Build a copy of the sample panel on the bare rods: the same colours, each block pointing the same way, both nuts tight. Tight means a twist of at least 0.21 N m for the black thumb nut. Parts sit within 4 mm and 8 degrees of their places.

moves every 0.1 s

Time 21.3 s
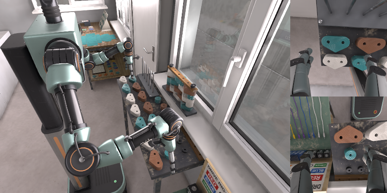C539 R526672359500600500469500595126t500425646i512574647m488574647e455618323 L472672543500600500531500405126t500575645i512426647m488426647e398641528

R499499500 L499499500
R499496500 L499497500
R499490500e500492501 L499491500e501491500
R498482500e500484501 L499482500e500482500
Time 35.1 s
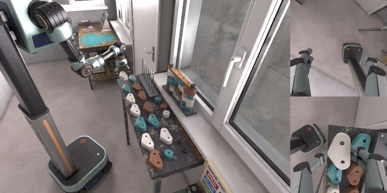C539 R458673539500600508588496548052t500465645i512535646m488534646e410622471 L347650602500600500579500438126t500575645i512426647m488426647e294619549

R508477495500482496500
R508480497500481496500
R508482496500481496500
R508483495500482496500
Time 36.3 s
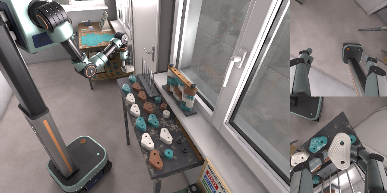C539 R469656534509599510522488597052t500465645i512534646m488534646e416622468 L347650602500600500579500438126t500575645i512426647m488426647e294619549

R508489495499482496500
R509488495499481496500
R509490495498482496500
R509490495498482496500
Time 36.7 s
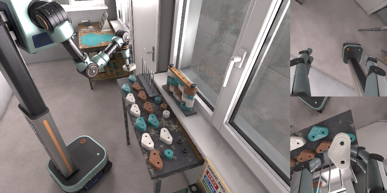C539 R473652533512599511495490599052t500465645i512534646m488534646e419621467 L347650602500600500579500438126t500575645i512426647m488426647e294619549

R509490496498482496500
R509489496498481497500
R509490495497481497500
R509490495497481496500
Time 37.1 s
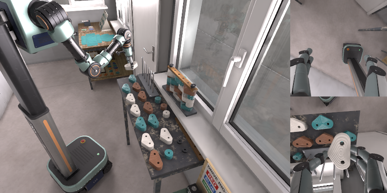C539 R477648531514598511467494594052t500465645i512534646m488534646e423621467 L347650602500600500579500438126t500575645i512426647m488426647e294619549

R508490496497482497500
R508490495497482497500
R508490495497482497500
R509491496497482497500
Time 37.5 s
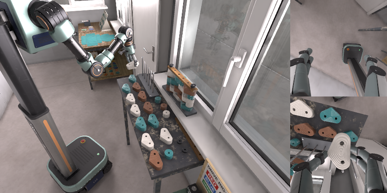C539 R481645530515598510443500582052t500465645i512534646m488534646e427620466 L347650602500600500579500438126t500575645i512426647m488426647e294619549

R509491497497481497500
R509492496496482498500
R508491496496482498500
R509490497496481498500
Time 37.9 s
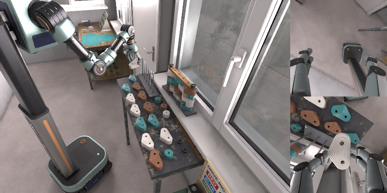C539 R485642529516598509423506564052t500465645i512534646m488534646e431618466 L347650602500600500579500438126t500575645i512426647m488426647e294619549

R510491497496482498500
R511492497496482498500
R511492497496481499500
R511492497495481500500
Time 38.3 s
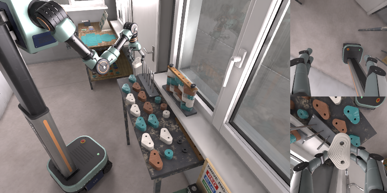C539 R489639528515599507409511540052t500465645i512534646m488534646e436616467 L347650602500600500579500438126t500575645i512426647m488426647e294619549

R512492498495482500500
R512493499495482500500
R513493499496482500500
R513493500496482501500
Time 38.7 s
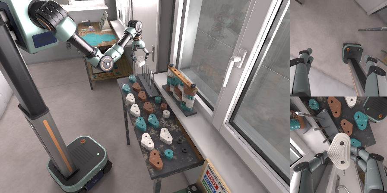C539 R495636528513599504402513513052t500465645i512534646m488534646e441612469 L347650602500600500579500438126t500575645i512426647m488426647e294619549

R515494500495482502500
R517496500495482503500
R518498500495482504500
R518499501495483504500
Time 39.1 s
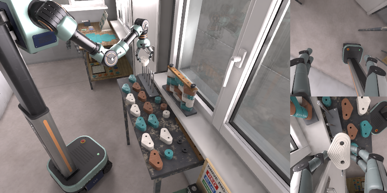C539 R502636529507600499401507486052t500465645i512534646m488534646e448607473 L347650602500600500579500438126t500575645i512426647m488426647e293619549

R516501501495485504500
R513503501496488504500
R510506501497491503500
R507507501498494502500
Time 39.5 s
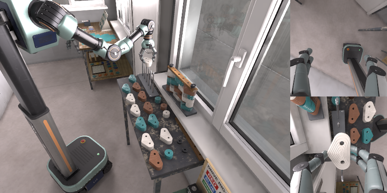C539 R508638530502600494405500469052t500465645i512534646m488534646e452601477 L347650602500600500579500438126t500575645i512426647m488426647e293619549

R503505500
hold
hold
hold
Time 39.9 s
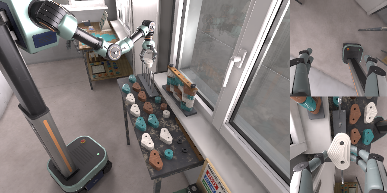C539 R509639530502600494405500468052t500465645i512534646m488534646e453600478 L347650602500600500579500438126t500575645i512426647m488426647e293619549

hold
hold
R498498499
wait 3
R499499499
R499500500
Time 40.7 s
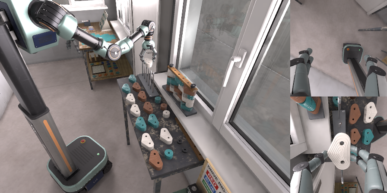C539 R508639530502600494405500468052t500465645i512534646m488534646e452600478 L347650602500600500579500438126t500575645i512426647m488426647e293619549

R499502500
R499503500
R499504499
R499504499
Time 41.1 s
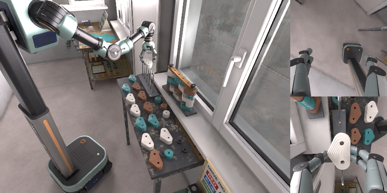C539 R508641530502600494405500468052t500465645i512534646m488534646e452600478 L347650602500600500579500438126t500575645i512426647m488426647e293619549

R499504499
R499504499
R499504498
R499504499
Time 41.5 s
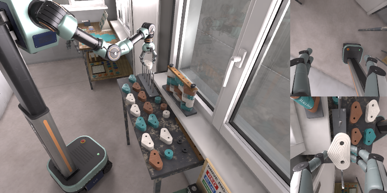C539 R508643530502600494405500468052t500465645i512534646m488534646e452601478 L347650602500600500579500438126t500575645i512426647m488426647e293619549

R499504499
hold
hold
hold
R499499499
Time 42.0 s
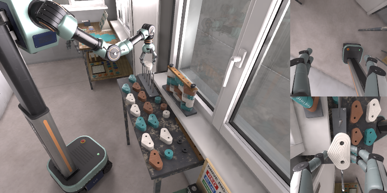C539 R508645530502600494405500468052t500465645i512534646m488534646e452601478 L347650602500600500579500438126t500575645i512426647m488426647e293619549

R499501499
R499503499
R499504499
R499504499
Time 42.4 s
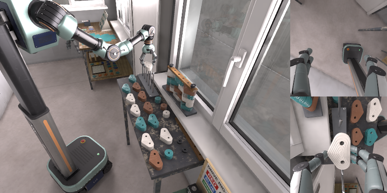C539 R508647530502600494405500468052t500465645i512534646m488534646e451601478 L347650602500600500579500438126t500575645i512426647m488426647e293619549

R498504499
R498504499
R499504499
R499504499
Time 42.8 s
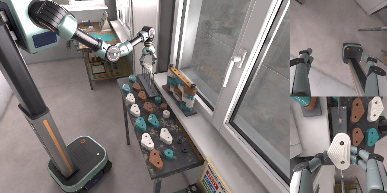C539 R508649530502600494405500468052t500465645i512534646m488534646e451601478 L347650602500600500579500438126t500575645i512426647m488426647e293619549

R499504499
R499505499
R499504498
R499504498
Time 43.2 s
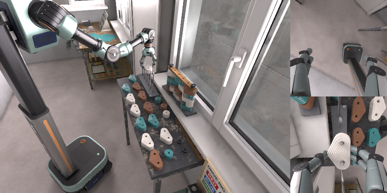C539 R508652530502600494405500468052t500465645i512534646m488534646e450602477 L347650602500600500579500438126t500575645i512426647m488426647e293619549

R500504499
R499504499
R499504500
R499504499
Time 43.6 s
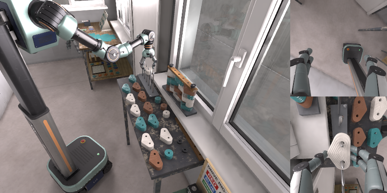C539 R508655530502600494405500468052t500465645i512534646m488534646e450602477 L347650602500600500579500438126t500575645i512426647m488426647e293619549

R499504499
R499504499
R499504499
R499504499
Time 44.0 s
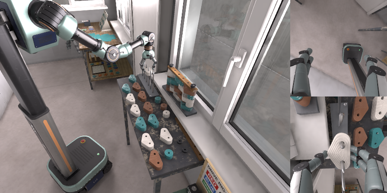C539 R508657530502600494405500468052t500465645i512534646m488534646e450602478 L347650602500600500579500438126t500575645i512426647m488426647e293619549

R498504499
R498504499m500483497
R499504499
R499504499
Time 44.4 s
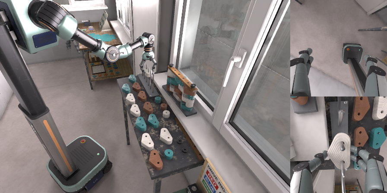C539 R508660530502600494405500468052t500465645i512535646m488534646e450603478 L347650602500600500579500438126t500575645i512426647m488426647e293619549

R499504499
R499504499
R499504499
R499504499
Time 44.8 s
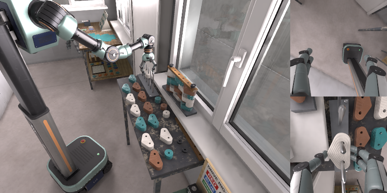C539 R508662530502600494405500468052t500465645i512535646m488534646e449603478 L347650602500600500579500438126t500575645i512426647m488426647e293619549

R499504499
R499504499
R499504499
R499504499
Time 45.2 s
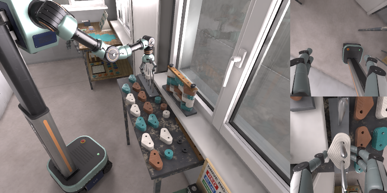C539 R508665530502600494405500468052t500465645i512535646m488534647e449602478 L347650602500600500579500438126t500575645i512426647m488426647e293619549

R499504499
R499504499
R499503499
R499503499
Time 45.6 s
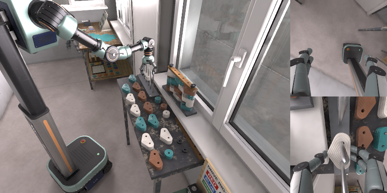C539 R508667530502600494405500468052t500465645i512535646m488534647e449602478 L347650602500600500579500438126t500575645i512426647m488426647e293619549

R499504499
R499503499
hold
hold
hold
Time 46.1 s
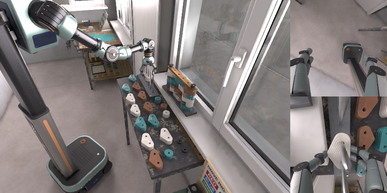C539 R508669531502600494405500468052t500465645i512535646m488534647e449602479 L347650602500600500579500438126t500575645i512426647m488426647e293619549

R499500499
R499501499
R499502499
R499502499
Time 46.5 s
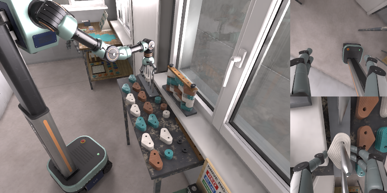C539 R508670531502600494405500468052t500465645i512535646m488534647e449602479 L347650602500600500579500438126t500575645i512426647m488426647e293619549

R499502499
R499502499
R499502498
R499502498
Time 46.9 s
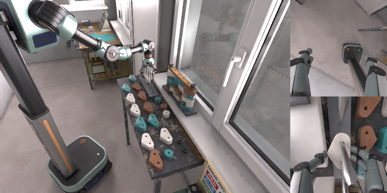C539 R508672531502600494405500468052t500465645i512535646m488534647e449602479 L347650602500600500579500438126t500575645i512426647m488426647e293619549

R499501499
hold
R499498499
hold
hold
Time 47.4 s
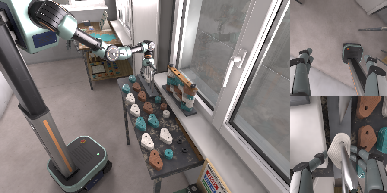C539 R508672530502600494405500468052t500465645i512535646m488534647e450602479 L347650602500600500579500438126t500575645i512426647m488426647e293619549

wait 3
R498499499t500513498i500489498m500490499
Rt500501500i500499500m500499500
Rt500499500i500501500m500501500
Rt500498500i500503500m500503500
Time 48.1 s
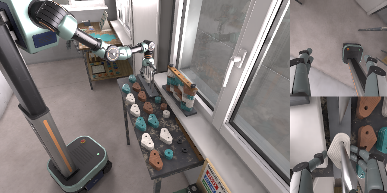C539 R508672530502600494405500468056t500463646i512536647m488536647e449602479 L347650602500600500579500438126t500575645i512426647m488426647e293619549

Rt500497500i500504500m500504500
Rt500496500
hold
hold
hold
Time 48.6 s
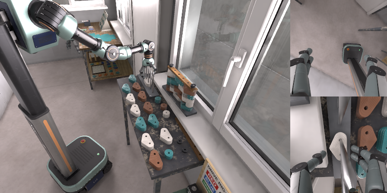C539 R508672530502600494405500468062t500460646i512539647m488539647e449602479 L347650602500600500579500438126t500575645i512426647m488426647e293619549

hold
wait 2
R499492499
R499484499
R499475499
